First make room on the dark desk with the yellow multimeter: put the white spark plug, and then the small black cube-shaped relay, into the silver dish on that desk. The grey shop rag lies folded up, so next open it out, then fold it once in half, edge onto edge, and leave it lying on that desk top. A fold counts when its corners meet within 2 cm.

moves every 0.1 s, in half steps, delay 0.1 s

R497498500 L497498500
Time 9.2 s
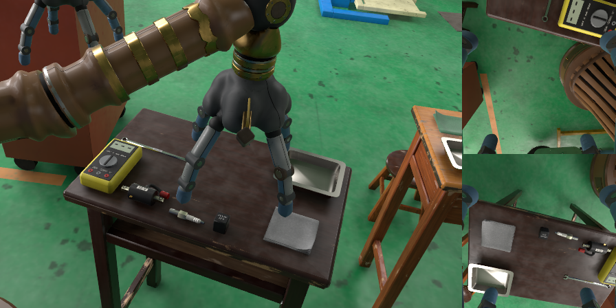C539 R513618388500600500435500576195t500390679i609500679m500609679r391500679e421577347 L422617479499600500565501424196t500610679i610500679m500390679r390500679e334580434

Ri503500499r497500499
Ri513500494r487500494
Ri523500489r477500489
Ri526500486r474500486
Ri523500486r477500486
Ri516500488r484500488
hold
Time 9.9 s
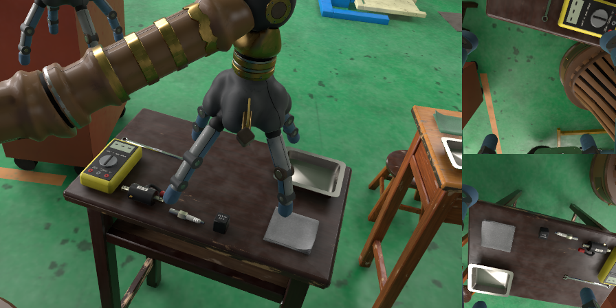C539 R513618388500600500435500576195t500390679i639500663m500609679r361500663e421577347 L422617479499600500565501424196t500610679i610500679m500390679r390500679e334580434

hold
R496498501t500501500 L497500502
R490496507502506499500t500506500m500494500 L488500514
R484492515502514499500t500511500m500489500 L479500528
R474490522502522499500t500512500m500489500 L469498543
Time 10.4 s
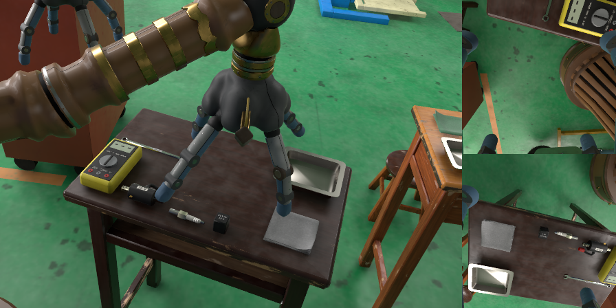C539 R512618389500600500437500577195t500392679i646500658m500608679r354500658e421577347 L422617480499600500565501424196t500610679i610500679m500390679r390500679e334580434

R467488529503526498500t500509500m500489500 L463498555
R463488535505530496500t500506500m500489500 L460498560
R462486536505532496500t500505500m500489500 L463498557
R459486535504532499500t500505500m500489500 L472498546
R459488535504532499500t500507500m500489500 L480498530
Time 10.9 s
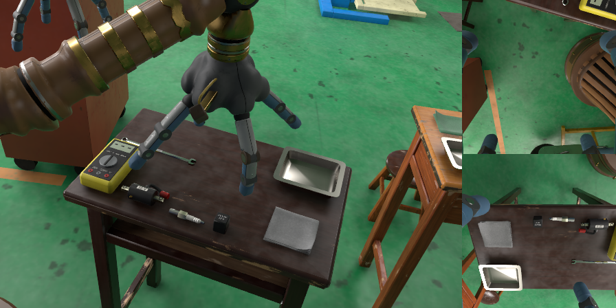C539 R503615398504600503462498592161t500408679i646500658m500588679r354500658e414579347 L412617496500600500565500424196t500610679i610500679m500390679r390500679e332580437

R460488537504532499500t500507500m500489500 L489498516
R460488537506532498500t500508500m500489500 L495498504
R463488535505530496500t500508500m500489500
R467488529503526498500t500508500m500489500
R475488524503520500500t500508500m500488500
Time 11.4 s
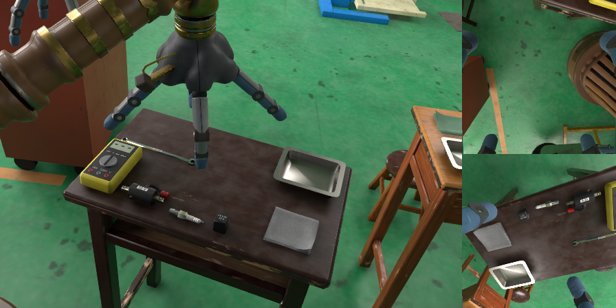C539 R493612408508600505492495600134t500419679i646500658m500572679r354500658e408580347 L410616499499600500565501424196t500610679i610500679m500390679r390500679e332580438

R482492516503514500500t500508500m500488500
R490496507t500508500m500488500
Rt500509500m500487500
R497498500500500500500t500511500m500487500
Rt500512500m500487497
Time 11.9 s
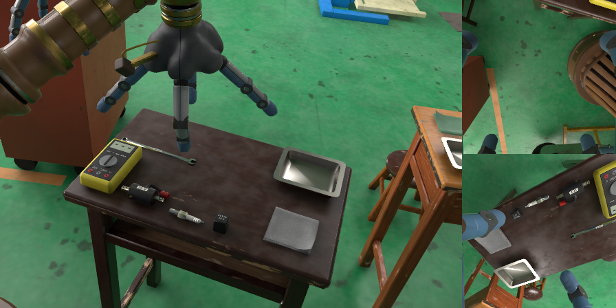C539 R490611411508599506501494600107t500430679i646500658m500557679r354500658e408581347 L410617499499600500565501424196t500610679i610500679m500390679r390500679e332580438

Rt500512500m500487492
Rt500513500m500488488
Rt500513500m500489487
R498498497t500513495m500489491
Rt500513489m500490495 L496498498
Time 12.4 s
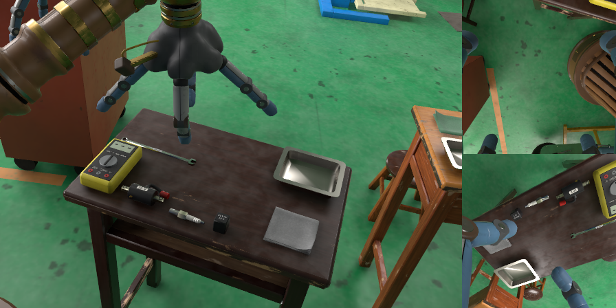C539 R490611412508599506501494600068t500449679i646500658m500537668r354500658e408581347 L410616499499600500565501424196t500610679i610500679m500390679r390500679e332580438

Rt500512486m500496498
Rt500511488m500496499
Rt500510494
Rt500507497
Rt500502502m500496498 L499500498
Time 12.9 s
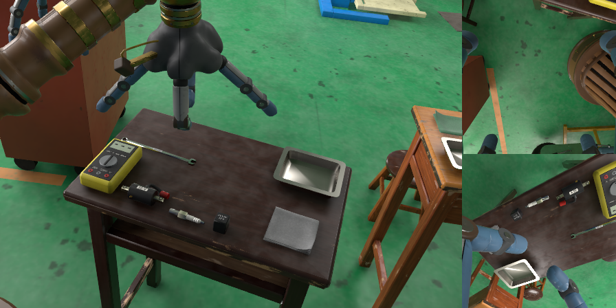C539 R490611411508599506501494600038t500470663i646500658m500528663r354500658e408581347 L410616499499600500565501424196t500610679i610500679m500390679r390500679e332580438

R497506500t500492504m500499500e502506503 L499506498e504506502
R497518500t500498499e502518503 L499518498e504518502
R499528498t500501498m500501501e504530502 L497530500e504530502
R499538498t500506497m500501501e504538502 L497538500e502538503
R499548498t500505499e501542502 L499546498e501542502
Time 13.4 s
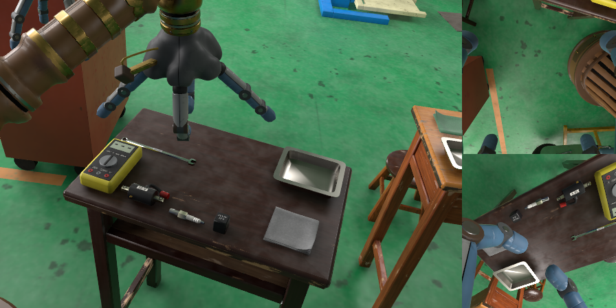C539 R490615411508599506501494600038t500469664i646500658m500526662r354500658e408584347 L410621499499600500565501424196t500610679i610500679m500390679r390500679e332584438

R499550498e500542500 L499548498e501542502
R497542500e501540502 L499544498e501540502
R497538500e502540503 L497538500e504538502
R499538498e502540503 L497538500e504540502
R499540498e504540502 L499540498e504540502
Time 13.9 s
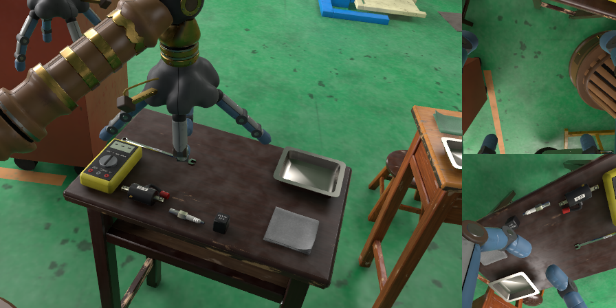C539 R490629411508599506501494600033t500473663i646500658m500527663r354500658e407598347 L410634499499600500565501424196t500610679i610500679m500390679r390500679e331598438

R499540498e504540502 L499540498e504540502
R499540498e502540503 L499540498e502540503
R497540500e502540503 L497540500e502540503
R497538500e502540503 L497540500e504540502
R499538498e504540502 L499538498e504540502
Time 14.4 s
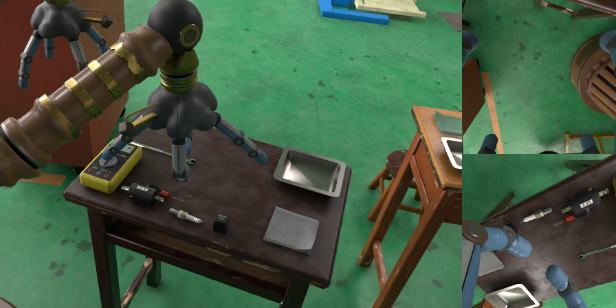C539 R490639411508599506501494600033t500473663i646500658m500527663r354500658e407607347 L410645499499600500565501424196t500610679i610500679m500390679r390500679e331607438

R499538498e504540502 L499538498e504540502
R499538498e504540502 L499538498e504540502
R497538500e502540503 L499538498e504540502
R497538500e502540503 L497538500e504540502
R499534498e505540504 L497534500e505540504
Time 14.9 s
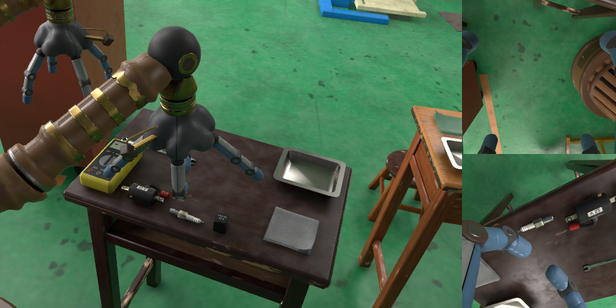C539 R490650411508599506501494600033t500473663i646500658m500527663r354500658e407619347 L410656499499600500565501424196t500610679i610500679m500390679r390500679e332619437

R499526498e506538505 L499526498e506538505
R500514500e506522505 L500514500e506522505
hold
R497498500
hold
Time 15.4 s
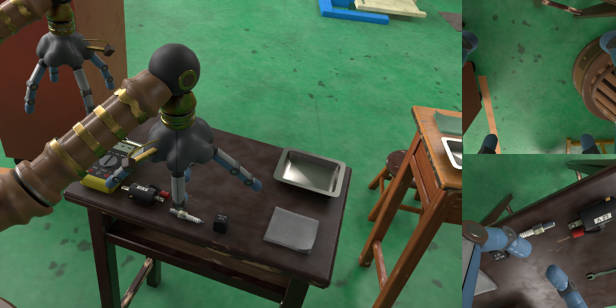C539 R490656411508599506501494600033t500473663i646500658m500527663r354500658e408626347 L410662499499600500565501424196t500610679i610500679m500390679r390500679e332626438

hold
hold
R502520499498500504500
R503540498494502509500 L499498498
R502552496493502510500
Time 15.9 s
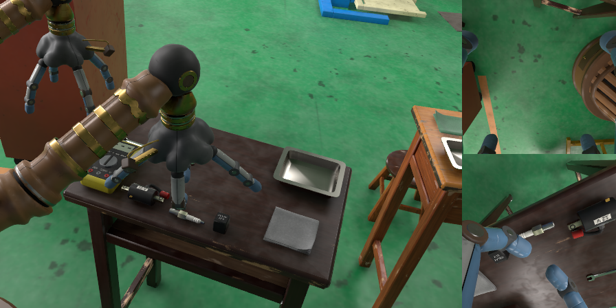C539 R490658411507600505501495600033t500473663i646500658m500527663r354500658e408626348 L410662499499600500565501424196t500610679i610500679m500390679r390500679e332626438

R500554497493502510500
R500550497495502506500
R500542497
R499536498
R499530498t500502500m500497500
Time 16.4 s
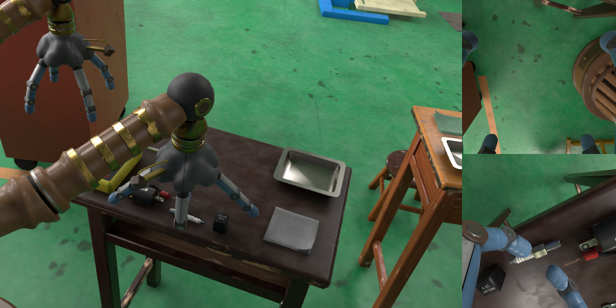C539 R490672411499600500503500600033t500473663i646500658m500527663r354500658e410626349 L410662499499600500565501424196t500610679i610500679m500390679r390500679e332626438

R499518498t500505500m500495500
Rm500495500
R497500500t500505500m500495500
Rt500505500m500495500
Rm500495500
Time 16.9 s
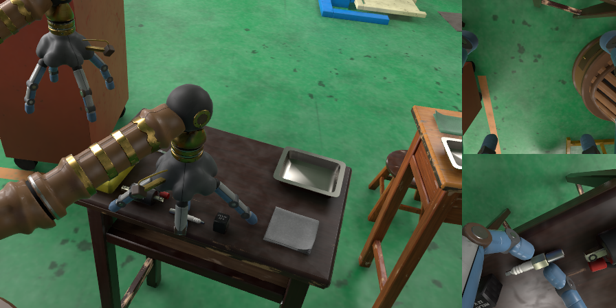C539 R490677411500600500503500600023t500479663i646500658m500522663r354500658e409626348 L410662499499600500565501424196t500610679i610500679m500390679r390500679e332626438

Rt500505500m500495500
Rt500500499m500499499
Rt500502498i497500502m500496497r503500502
Rt500503496i493500506m500494494r507500506
Rt500504497i492500506m500493495r508500506
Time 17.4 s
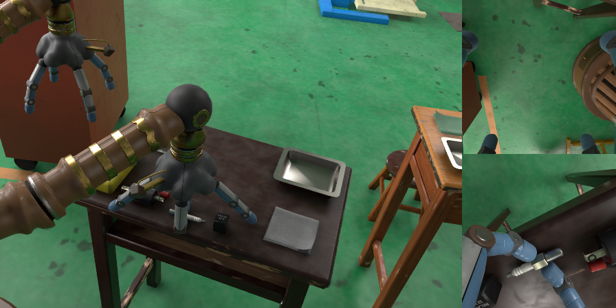C539 R490677411500600500503500600016t500482662i644500659m500518662r356500659e409626348 L410662499499600500565501424196t500610679i610500679m500390679r390500679e332626438

Rt500504497i492500506r508500506
Rt500504498i492500506m500495498r508500506
R500496500i492500506r508500506
R500486500i492500505r508500505
R500474500t500504498i492500505m500495497r508500505
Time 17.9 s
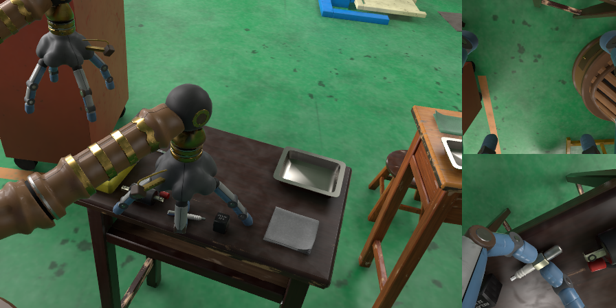C539 R490676411500600500503500600012t500484661i635500667m500516661r365500666e409626348 L410662499499600500565501424196t500610679i610500679m500390679r390500679e332626438

R504464502502502499500i492500505r508500505
R509456506503502498500i492500505r508500505
R520444513508504497500i492500505m499494497r508500505
R533436521512508496500i492500504r509500504
R554444529512510496500i494500503r507500503
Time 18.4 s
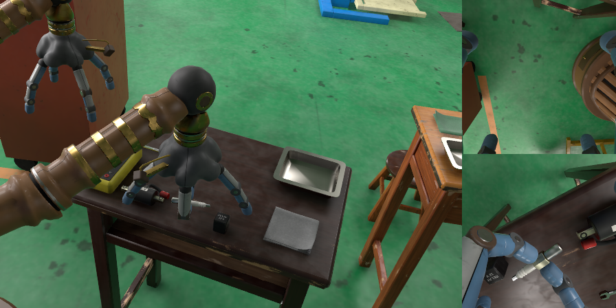C539 R493666412502600503505497600012t500484661i623500674m500516661r376500673e411625350 L410662499499600500565501424196t500610679i610500679m500390679r390500679e332626438

R571460539510512497500
R582478546510514497500t500504498i496500501m500494496r503500501
R586490548510514497500
R587494547510512497500
R586494548510512497500
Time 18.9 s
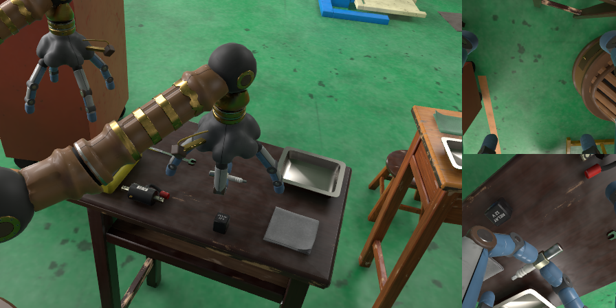C539 R513657424505599513516487598012t500484662i615500677m500516662r384500676e426618360 L410662499499600500565501424196t500610679i610500679m500390679r390500679e332626438

R586496548510514497500
R586496548512514496500
R585494547512514496500
R586494546511514494500
R587494547511514494500
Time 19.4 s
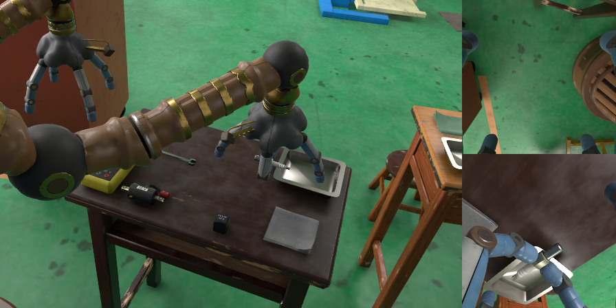C539 R540656439507597522530477593012t500484662i615500677m500516662r385500677e447602373 L410662499499600500565501424196t500610679i610500679m500390679r390500679e332626438

R585498547509514496500
R575506541509512496500
R565516534509510496500
R545532524506508495500
R520552513
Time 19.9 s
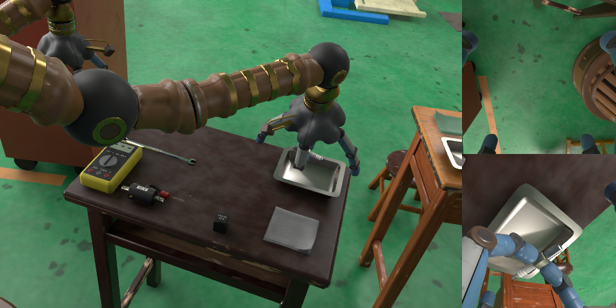C539 R560658450511595528538470587012t500484662i615500677m500516662r385500677e460586379 L410662499499600500565501424196t500610679i610500679m500390679r390500679e332626438

R501558502
R498546497
R495534496
R496528498
R495522496
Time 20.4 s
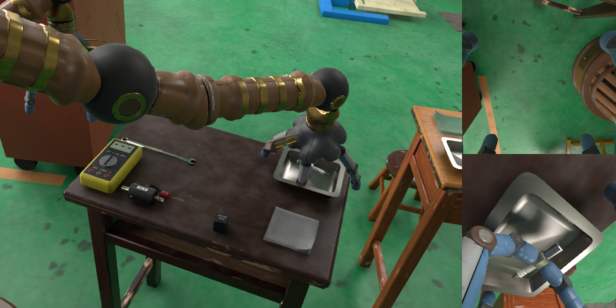C539 R564671452513595529539469586010t500485661i615500677m500516662r385500677e465578381 L410662499499600500565501424196t500610679i610500679m500390679r390500679e332626438

hold
Rm499492495 L500500500
R491516494
hold
hold
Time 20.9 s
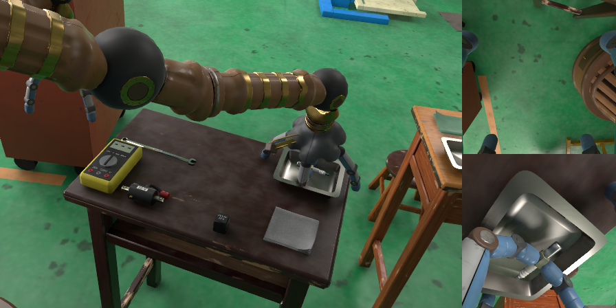C539 R564672453513596526539471587010t500487661i615500677m500516663r385500677e468574382 L410662499499600500565501424196t500610679i610500679m500390679r390500679e332626438

R494510499
R497508502t500501499m500493496
R496506501t500501500m500498499
Rt500500499m500501500
Rt500499499m500502500 L499498498
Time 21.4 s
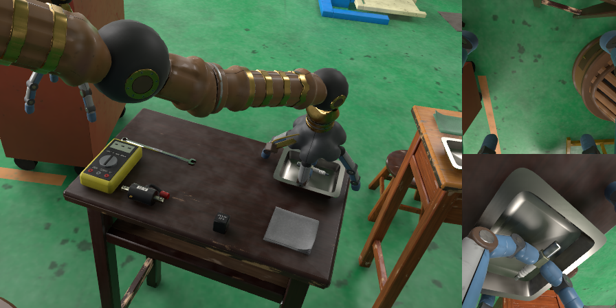C539 R564672453513595527539470587010t500486662i615500677m500516663r385500677e469572382 L410662499499600500565501424196t500610679i610500679m500390679r390500679e332626438

R493504498504500499500t500498499m500503500
Rt500497500m500503500
R494506495t500492501i509500496m500505500r491500496
Rt500490503i520500490r481500490
Rt500489503i518500490r482500490
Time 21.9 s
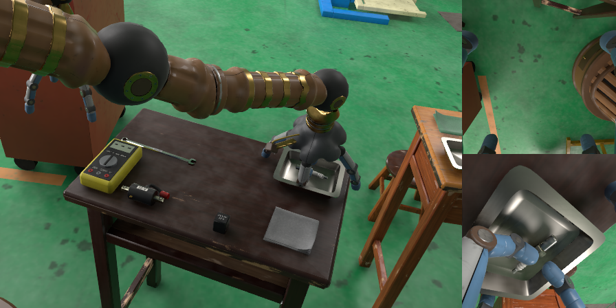C539 R564672454513595528540469587015t500485660i616500676m500520663r384500676e469572382 L410662499499600500565501424196t500610679i610500679m500390679r390500679e332626438

Rt500491504i516500489r484500490
R492506493t500493503i513500490r487500490
Ri511500492r489500492
R492504496r492500494
R494486495t500498502i503500497
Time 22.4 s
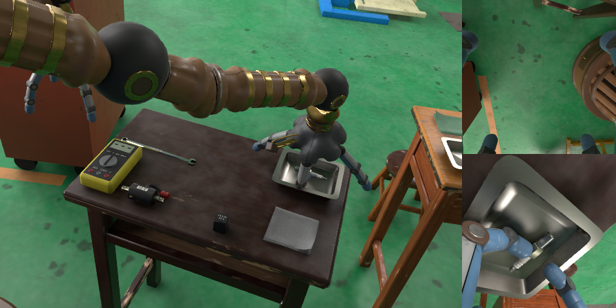C539 R564672454513595528540470587028t500474663i644500659m500523663r357500660e469572382 L410662499499600500565501424196t500610679i610500679m500390679r390500679e332626438

R494462495i501500499r499500499
R490438493500506500500t500503500 L497498500
R482428486497512502500t500504498
R474438475495522506500t500504498r498500498
R467454469492530509500
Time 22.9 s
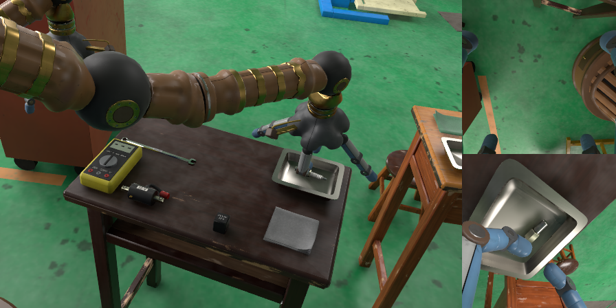C539 R562659451514596526546471584027t500476664i646500658m500523663r357500660e460586380 L410662499499600500565501424196t500610679i610500679m500390679r390500679e332626438

R466464468488530511500
R470468470488528511500r496500497
R476474478490524507500
R481482484494516505500r498500498
R488490491495508504500
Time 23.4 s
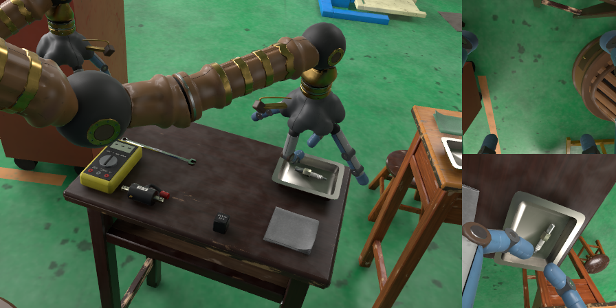C539 R555650443512598515568481571026t500477663i646500658m500523663r354500658e455590380 L410662499499600500565501424196t500610679i610500679m500390679r390500679e332626438

hold
hold
hold
Rm500501500
Rt500490508m500511508
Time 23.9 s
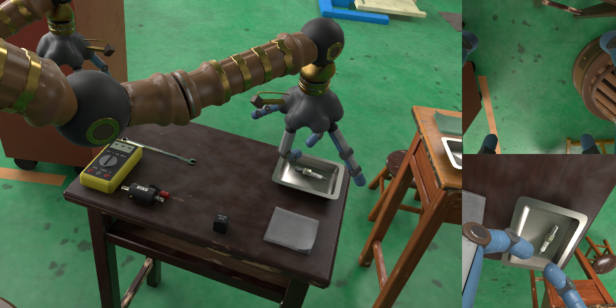C539 R554650442511599513569483570026t500477663i646500658m500523663r354500658e456590380 L410662499499600500565501424196t500610679i610500679m500390679r390500679e332626438

Rt500465518m500537518
Rt500438519m500561518
Rt500431509m500574508
Rt500451499
Rt500470495m500532496
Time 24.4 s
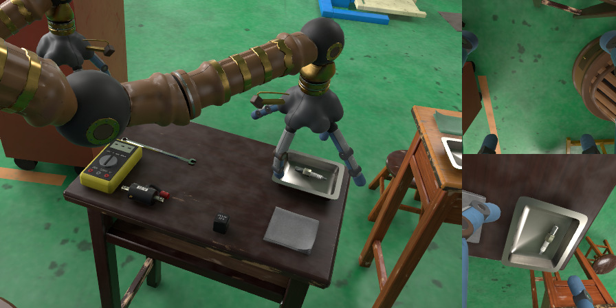C539 R554650442511599513569483570160t500410683i646500658m500589683r354500658e456590380 L410662499499600500565501424196t500610679i610500679m500390679r390500679e332626438

Rt500487497
hold
Rt500500499
R492498493502504499500t500517500m500494500
R483498488503510500500m500488500
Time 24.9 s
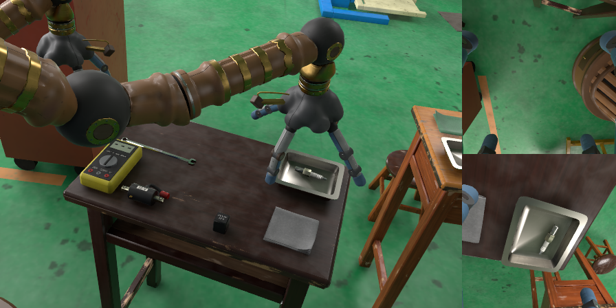C539 R554650442511599513570483570195t500391679i646500658m500610679r354500658e456590380 L410662499499600500565501424196t500610679i610500679m500390679r390500679e332626438

R472500479501518502500t500512500e476522501
R466500471502524503500t500505499m500490499
R458502467502528503500t500502500m500490500
R455502463501532504500t500503500m500489500
R453502463501534504500t500505500m500488500
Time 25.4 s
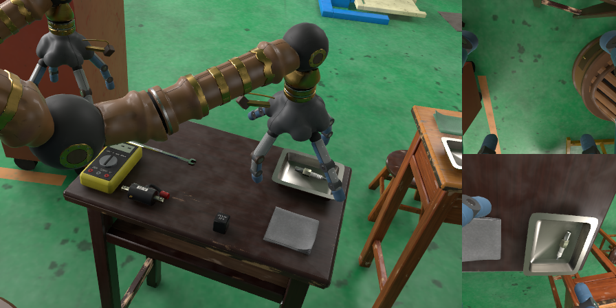C539 R544650434512598513585483550162t500409679i646500658m500591679r354500658e444601377 L410662499499600500565501424196t500610679i610500679m500390679r390500679e332626438

R453502463502534503500t500507500m500489500
R453502463502534503500t500508500m500489500
R454502462501534504500t500507500m500489500
R454502462502534506500t500507500m500489500
R453502463504534505500t500507500m500488500
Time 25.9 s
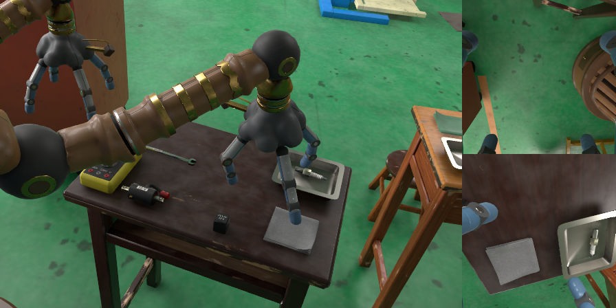C539 R533651424513598511596484522138t500418679i646500658m500576679r354500658e434609372 L410662499499600500565501424196t500610679i610500679m500390679r390500679e332626438

R453500463502534503500t500508500m500488500
R453500463501532504500t500508500m500488500
R454502462501532504500t500508500m500488500
R454502462501534504500t500510500m500488500
R457502465504532505500t500512500m500488500
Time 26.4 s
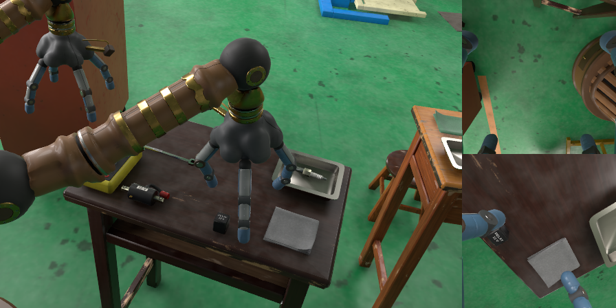C539 R520651414514599510599487489109t500430679i646500658m500559679r354500658e423617366 L410662499499600500565501424196t500610679i610500679m500390679r390500679e332626438

R461502467504528505500t500512500m500487500
R467502472501524504500t500512500m500487500
R476500481500518503500t500512500m500487500
R486500488498510501500t500512500m500489500
R494498495t500512500m500494500
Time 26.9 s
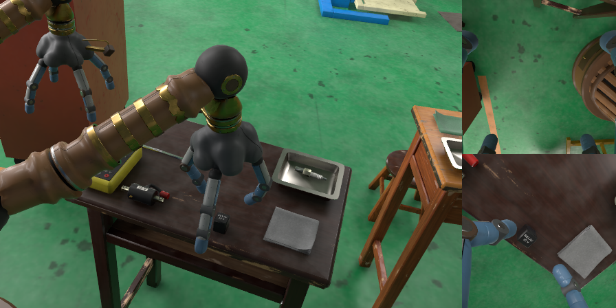C539 R512652406514599509594490467072t500449679i646500658m500540679r354500658e415622360 L410662499499600500565501424196t500610679i610500679m500390679r390500679e332626438

Rt500512500m500496500
Rt500502500m500497499
Rt500502498i498500502m500493497r503500502
R499502498t500502500i501500500m500499500r500501500
R498514497500502503500t500504500r499500499
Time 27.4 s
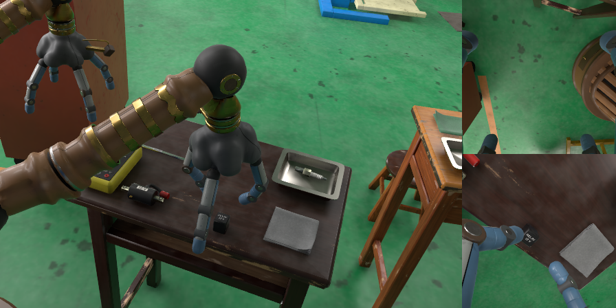C539 R511652406513599508594490466053t500459678i645500658m500532678r356500659e415622359 L410662499499600500565501424196t500610679i610500679m500390679r390500679e332626438

R495528494498502507500m500503501
R497538492496502508500m500501500
R497544492496502508500t500503499i499500500m500496498r502500501
R496544495t500502500i500500499m500501500r500500501
R497542500m500498499
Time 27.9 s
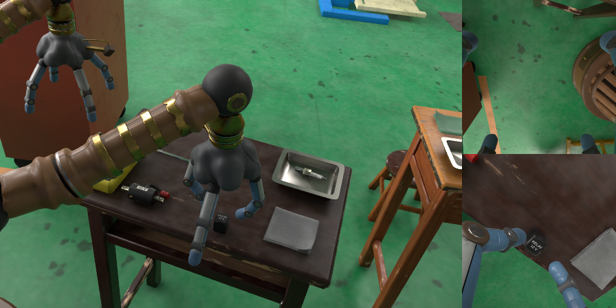C539 R511662405507600505593495465049t500464678i644500660m500533678r355500658e415622359 L410662499499600500565501424196t500610679i610500679m500390679r390500679e332626438

R497538500t500504499i501500499m500494498r502500503
R497530500t500507497i498500502m500489496r507500506
R497516500t500500501i503500497m500503501r499500500
Ri505500496
Rt500496502i505500496
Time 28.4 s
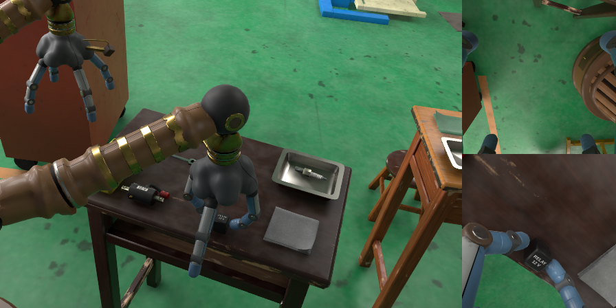C539 R510670405507600505593495465044t500467678i640500663m500531677r356500659e413623357 L410662499499600500565501424196t500610679i610500679m500390679r390500679e332626438

Rt500501500i506500494m500500501
Rt500505500m500497501
R499498498i503500497
Rt500505500m500495500
Rt500505500m500495500
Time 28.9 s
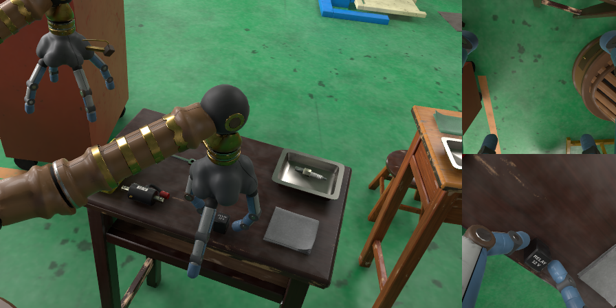C539 R510670405507600505593495465041t500470679i645500658m500531679r354500658e413623357 L410662499499600500565501424196t500610679i610500679m500390679r390500679e332626438

Rt500505500m500494500
Rt500505500m500495500
Rt500505500m500494500
Rt500505500m500494500
Rt500505500m500494500
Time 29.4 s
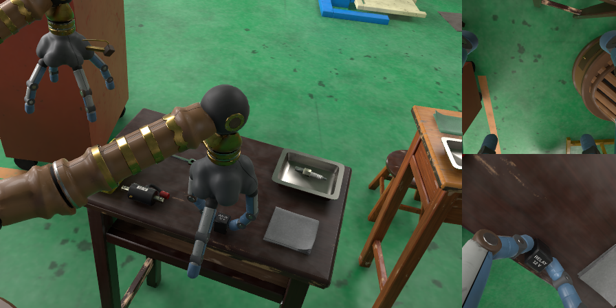C539 R510670405507600505593495465026t500478679i646500657m500523680r354500658e413623357 L410662499499600500565501424196t500610679i610500679m500390679r390500679e332626438

Rt500502499m500496498
Rt500505496i496500503m500491494r504500503
Rt500509494i492500506m500486491r508500506
Rt500511494i492500506m500485492r508500506
Ri492500506m500487493r508500506
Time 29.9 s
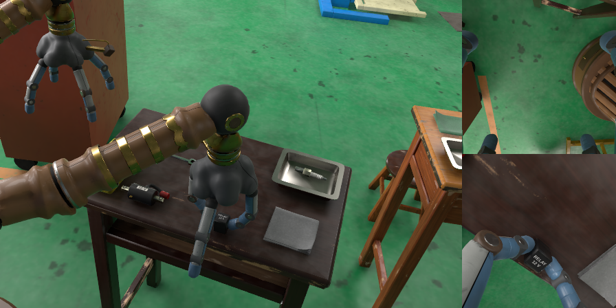C539 R510670405507600505593495465023t500478678i640500662m500521678r361500663e413623357 L410662499499600500565501424196t500610679i610500679m500390679r390500679e332626438

Rt500510495i492500506r508500506
Ri492500505r508500505
R499494498i492500505r508500505
R499478498i492500505r508500505
R500458500502500496500i493500504r508500505
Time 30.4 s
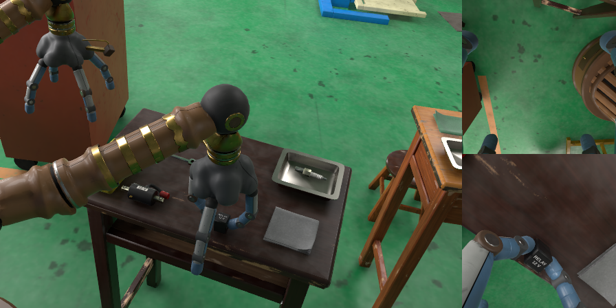C539 R510669405507600505593495465023t500479678i630500669m500521678r371500669e413623357 L410662499499600500565501424196t500610679i610500679m500390679r390500679e332626438

R505436504504500495500i493500504r508500504
R514424509504500495500i493500504r508500504
R541440529502500496500r507500504
R566468548i495500503r505500503
R580486560500500500500i495500503
